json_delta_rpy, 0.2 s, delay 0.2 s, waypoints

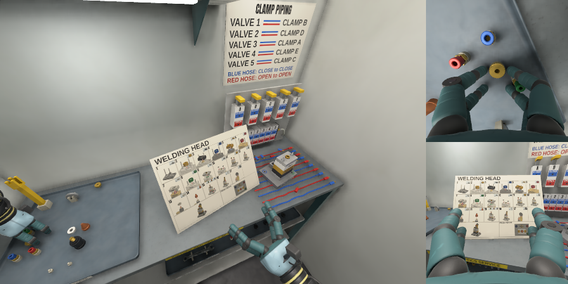R 356 -64 1011, 76 64 7, 64 -77 0, 112, tips 19 -66 131, 19 66 131, -19 66 131, -19 -66 131. L 245 677 870, 0 0 -100, 9 100 0, 31, tips 19 23 131, 19 -23 131, -19 -24 131, -19 23 131. Base. Camera 136 16 1467, 77 12 -62, 16 -99 0

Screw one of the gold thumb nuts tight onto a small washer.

{"right": {"position": {"x": 0.3, "y": -0.8, "z": -0.1}, "rotation": {"roll": -0.1, "pitch": -0.4, "yaw": 0.3}, "thumb": {"thumb_x": 0.0, "thumb_y": 0.1, "thumb_z": 0.1}, "index": {"index_x": 0.0, "index_y": -0.1, "index_z": 0.1}, "middle": {"middle_x": 0.0, "middle_y": -0.1, "middle_z": 0.1}, "ring": {"ring_x": 0.0, "ring_y": 0.2, "ring_z": 0.1}}, "left": {"position": {"x": -0.4, "y": 0.2, "z": 0.7}, "grip": 0.05, "thumb": {"thumb_x": 0.0, "thumb_y": -12.3, "thumb_z": -3.5}, "index": {"index_x": 0.0, "index_y": 19.1, "index_z": -6.0}, "middle": {"middle_x": 0.0, "middle_y": 18.1, "middle_z": -5.7}, "ring": {"ring_x": 0.0, "ring_y": -19.0, "ring_z": -5.7}}, "base": {"forward": -0.3, "left": 0.2, "turn_left": 0.0}}
